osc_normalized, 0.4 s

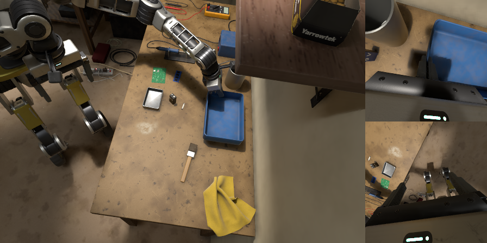R 396 77 299, 0 0 -100, 0 -100 0, 110. L 545 585 45, 33 34 -88, 71 -71 -1, 3. Camera 861 50 820, -34 36 -87, 61 79 9

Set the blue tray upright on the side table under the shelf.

[0.000, 0.000, 0.000, 0.000, 0.000, 0.000, -1.00, -0.001, 0.001, 0.056, 0.000, 0.000, 0.000, 1.00]
